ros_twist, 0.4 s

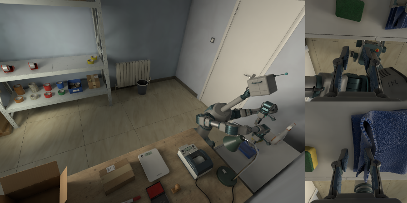R 467 149 850, 5 1 -100, 21 -98 0, 34. L 330 260 988, 9 2 -100, 20 -98 0, 30. Base. Camera 936 -1110 1941, -73 27 -63, 27 96 9

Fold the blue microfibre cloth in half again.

right_twist: {linear: {x: -0.043, y: -0.064, z: 0.104}, angular: {x: -0.01, y: 0.00, z: 0.00}}
right_gripper: {position: 0.034}
left_twist: {linear: {x: 0.000, y: 0.000, z: 0.000}, angular: {x: 0.00, y: 0.00, z: 0.00}}
left_gripper: {position: 0.030}
cmd_vel: {linear: {x: 0.000, y: 0.000}, angular: {z: 0.000}}
